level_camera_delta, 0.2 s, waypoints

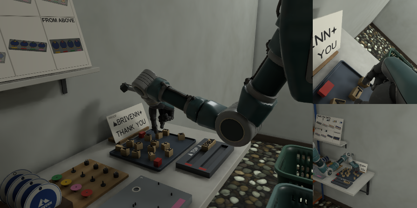R 0 363 897, 0 100 1, 49 -1 87, 18, tips 15 24 124, 15 70 125, 7 43 74, -10 40 66, -21 39 59. Base. Camera 412, -1 29 96, 100 3 0

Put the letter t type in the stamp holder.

R501501501500483500499t500501500i500500500m500500500r500500500l500500500 B500500500
